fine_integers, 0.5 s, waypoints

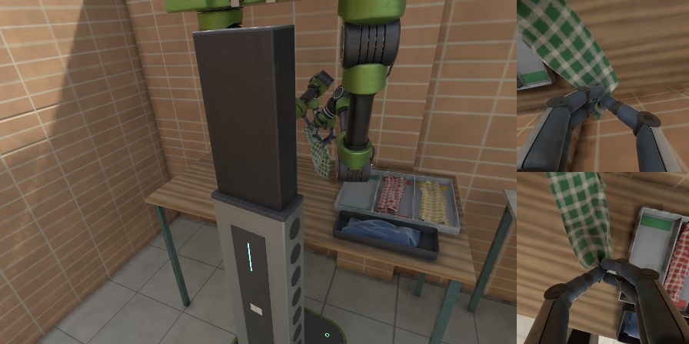R 465 40 259, 28 15 -95, 45 -89 -1, 0, tips 0 -6 142, 12 6 144, -12 6 144. L 646 188 259, 1 0 -100, 13 99 0, 0, tips 0 4 141, 12 -7 145, -12 -6 145. Base. Camera -681 -432 771, 71 53 -47, 56 -83 -8
46535,4015,25866,-29415,-6953,-4699,0,0,-567,14173,1151,648,14429,-1152,603,14372,64649,18799,25933,2101,31229,34,0,0,440,14144,1151,-699,14497,-1151,-591,14478,0,0,0

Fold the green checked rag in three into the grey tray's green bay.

49819,1603,31440,-29577,-5080,-4906,0,0,1008,13343,1151,-683,13791,-1152,-608,13798,68521,16536,31624,2631,31239,10,0,0,-1127,13260,1152,776,13831,-1151,790,13740,-1,12,3
